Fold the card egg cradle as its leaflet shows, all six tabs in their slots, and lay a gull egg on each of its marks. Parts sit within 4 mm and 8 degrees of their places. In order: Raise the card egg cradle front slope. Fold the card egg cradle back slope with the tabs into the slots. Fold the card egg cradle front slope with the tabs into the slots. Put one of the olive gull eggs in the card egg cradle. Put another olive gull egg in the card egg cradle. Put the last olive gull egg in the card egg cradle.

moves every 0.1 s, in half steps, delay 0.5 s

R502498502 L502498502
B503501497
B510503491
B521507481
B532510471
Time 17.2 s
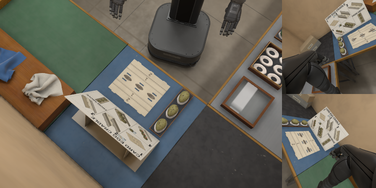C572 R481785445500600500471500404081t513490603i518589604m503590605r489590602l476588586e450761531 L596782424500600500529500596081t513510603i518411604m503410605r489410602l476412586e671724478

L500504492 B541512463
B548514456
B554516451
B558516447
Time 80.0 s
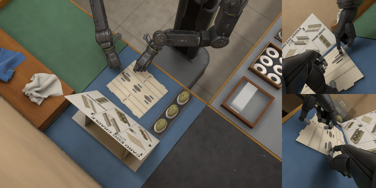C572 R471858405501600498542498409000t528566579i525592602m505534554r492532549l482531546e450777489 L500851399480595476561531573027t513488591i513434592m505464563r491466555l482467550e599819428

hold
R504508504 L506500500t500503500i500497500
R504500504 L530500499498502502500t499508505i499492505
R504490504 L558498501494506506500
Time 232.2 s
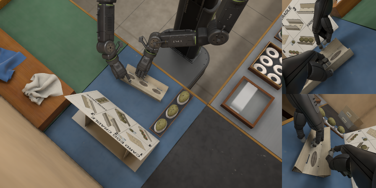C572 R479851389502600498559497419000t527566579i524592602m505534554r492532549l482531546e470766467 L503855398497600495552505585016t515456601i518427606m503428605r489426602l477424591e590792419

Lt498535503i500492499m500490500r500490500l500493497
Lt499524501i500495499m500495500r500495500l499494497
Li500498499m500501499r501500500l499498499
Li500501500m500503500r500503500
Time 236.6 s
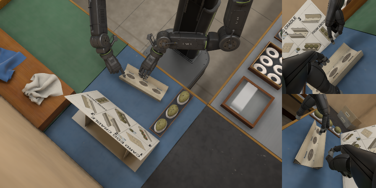C572 R471840393500600500559500419000t527566579i524591603m505534554r492532549l482531546e459757474 L510840393498600498566503575076t513505604i518417605m503416605r490416602l476416588e603789410

R428490541 L550496466502546498500
R426490541 L550496466502544498500
R430492541 L550494468502544498500
R448496532 L552494466500544500500
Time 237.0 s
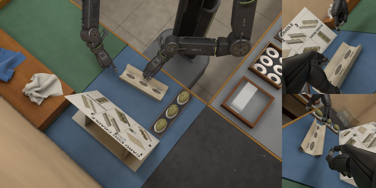C572 R460838400500600500559500419000t527566579i524592602m505534554r492532549l482531546e456757479 L517836389499600499580502559076t513505604i518417605m503416605r490416602l476416588e612784400

L552494468500546500500
L552494468500546500500
L552494468502546498500
L552494468502544498500
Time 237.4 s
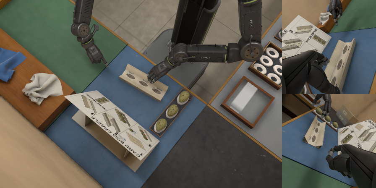C572 R447837406500600500559500419000t527566579i524592602m505534554r492532549l482531546e454756483 L525835384499600499593501536076t513505604i518417605m503416605r490416602l476416588e621773388

L550494468502544500500
L550494468500544500500
L550494468500544500500
L550494466500544498500
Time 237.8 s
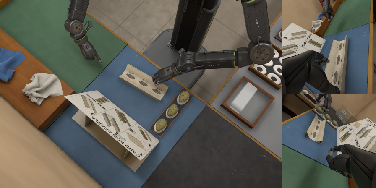C572 R442836409500600500559500419000t527566579i524592602m505534554r492532549l482531546e454756484 L532835379499600499599501512076t513505604i518417605m503416605r490416602l476416588e626762380

L550494466500544498500
L550498466500544500500
L552502468500544500500
L554508468502544502500
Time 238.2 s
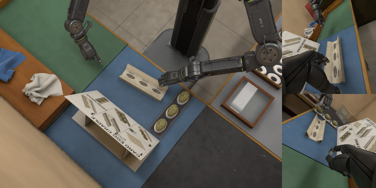C572 R442836409500600500559500419000t527566579i524592602m505534554r492532549l482531546e454756484 L540834374500600500599500488076t513505604i518417605m503416605r490416602l476416588e628753375

L554512466500544502500
L554514466500544502500
L550516468500542500500
L537512478500532500500
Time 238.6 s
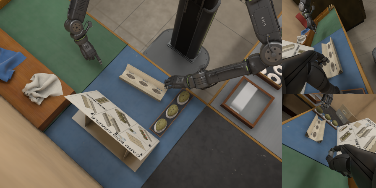C572 R442836409500600500559500419000t527566579i524592602m505534554r492532549l482531546e454756484 L547834369501600500595499469076t513505604i518417605m503416605r490416602l476416588e629749373

L521506487
hold
hold
hold
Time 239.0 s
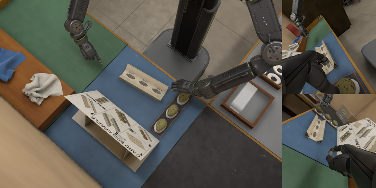C572 R442836409500600500559500419000t527566579i524592602m505534554r492532549l482531546e454756484 L555835364500600500585500448076t513505604i518417605m503416605r490416602l476416588e629749374

hold
hold
hold
hold
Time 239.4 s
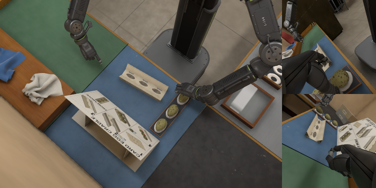C572 R442836409500600500559500419000t527566579i524592602m505534554r492532549l482531546e454756484 L559837361499600500577500437076t513505604i518417605m503416605r490416602l476416588e628751374

R500498504 L500498504
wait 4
Li500499500r500501500
Lt500502500i501497500m501498500r500515499l501507503
Lt500504499i502496499m501496500r501540486l503530503
Lt500505499i502496499m502495500r502546465l506549486
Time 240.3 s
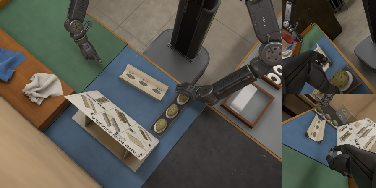C572 R442836409500600500559500419000t527566579i524592602m505534554r492532549l482531546e454756484 L559837361500600500577500436076t513505604i518416605m503416605r490416602l476416588e628751374

Lm501496500r502530459l505541465
Lr501510471l502520463
Lr501502489l500502477
Lr500501497l500499490
L502500502t500497501i500506501m500503500r500501496
L502506502t500492501i500508501m500508500
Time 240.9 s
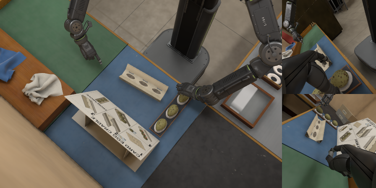C572 R442836409500600500559500419000t527566579i524592602m505534554r492532549l482531546e454756484 L559837361500600500577500436081t513509604i520412604m505412605r491462578l481458584e628751374

L502516502t500489501i500507501m500512500
L502524500t500494500i500505500m500505500
L502528500t500496500i500505500m500505500
L502528500t500495500i500502500e482514499
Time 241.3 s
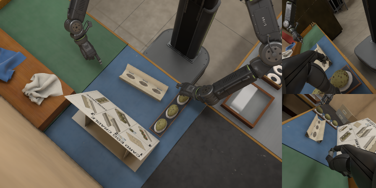C572 R442836409500600500559500419000t527566579i524592602m505534554r492532549l482531546e454756484 L559837361500600500577500436081t513511603i520411604m505411605r492466559l482467552e628751374

L500528500t500483500i500507500m500510499r500499498l500500498
L500526500t500496500i500502500m500502500r500499500l501500500
L498526502t500503500i501500500m500499500l500500501
L500526502t500508500i500497500r500500501l500500501
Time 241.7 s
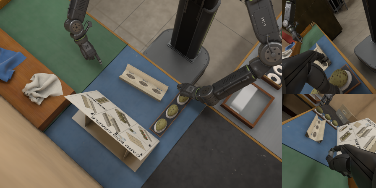C572 R442836409500600500559500419000t527566579i524592602m505534554r492532549l482531546e454756484 L559839361500600500577500437068t513501604i520421605m505420605r492467556l482467550e627752374

L500524502
L500518502
hold
hold
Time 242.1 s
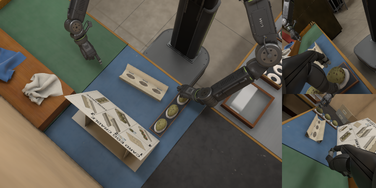C572 R442836409500600500559500419000t527566579i524592602m505534554r492532549l482531546e454756484 L559844361500600500577500437053t513491605i520426605m505426605r492466555l482467549e625755374

hold
hold
Lt500496500i500504500m500505500
hold
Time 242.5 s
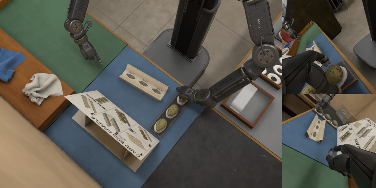C572 R442836409500600500559500419000t527566579i524592602m505534554r492532549l482531546e454756484 L559847361500600500577500436062t513498605i520423605m505424605r492466556l482467550e623756375

Lt500496500i500504500m500505500
Lt500496500i500504500m500505500
Lt500496500i500504500m500505500
Lt500496500i500504500m500505500
Lt500496500i500505500m500505500
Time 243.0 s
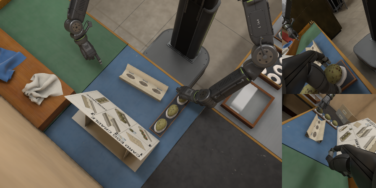C572 R442836409500600500559500419000t527566579i524592602m505534554r492532549l482531546e454756484 L559848361500600500577500436056t513495605i520426605m505427605r492466556l482467550e623757375

Lt500496500i500505500m500505500
Lt500496500i500505500m500499500
Lt500501500i500505500
Lt500499500i500501500m500501500
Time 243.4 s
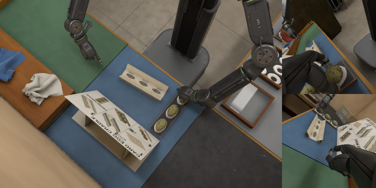C572 R442836409500600500559500419000t527566579i524592602m505534554r492532549l482531546e454756484 L559848361500600500577500436047t513491605i520431605m505433605r492466556l482467550e623757375

Lt500494499i500503499m500505499r500500499l500500499
Lt501489499i500504499m500506499r500500497l501500498
Lt500490499
Li500505500m500506499l501500498
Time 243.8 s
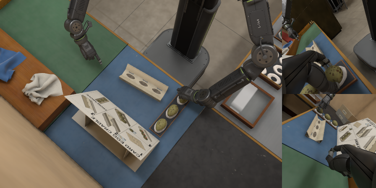C572 R442836409500600500559500419000t527566579i524592602m505534554r492532549l482531546e454756484 L559848361500600500577500436042t513489605i520435606m505434605r492466556l482467550e623757375

Lr500500498l501500498
Lt501491499r500500498
Li499505499r500500498l500500498
hold
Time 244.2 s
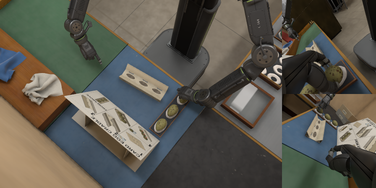C572 R442836409500600500559500419000t527566579i524592602m505534554r492532549l482531546e454756484 L559848361500600500577500436040t513488605i520436605m505435605r492466554l482467549e623757375

Lm500505499r500500498l500500498
hold
hold
L500496502r500499498l500499499
L500494502
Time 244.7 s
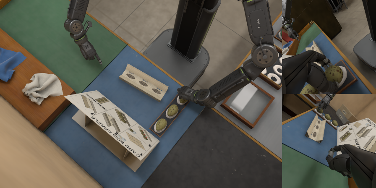C572 R442836409500600500559500419000t527566579i524592602m505534554r492532549l482531546e454756484 L559848361500600500577500436040t513488605i520436605m505436605r492466551l483467546e623757375

L500490502
L500490502
L500490502
L500490504r499499499l500499499
hold
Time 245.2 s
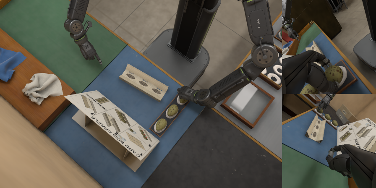C572 R442836409500600500559500419000t527566579i524592602m505534554r492532549l482531546e454756484 L559848361500600500577500436040t513488605i520436605m505436605r492466549l482467544e623757375

hold
hold
L500498502
hold
